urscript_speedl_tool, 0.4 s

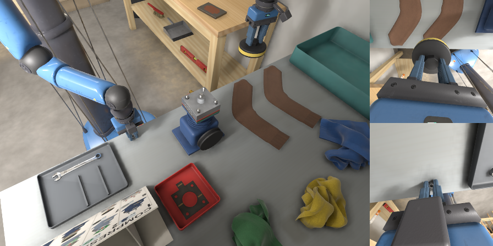R -205 713 435, 0 100 0, -84 0 -54, 12. L 264 482 717, 0 100 0, -93 0 -37, 36. Base. Camera 1589, 0 82 57, 100 0 0

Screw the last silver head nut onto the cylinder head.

speedl(in_tool([0.035, -0.091, -0.172, 0.01, 0.01, -1.53]), a=5) # right
rq_move(255) # right
speedl(in_tool([0.000, 0.000, 0.000, 0.00, 0.00, 0.00]), a=5) # left
rq_move(255) # left
set_base([0.000, 0.000, 0.000])
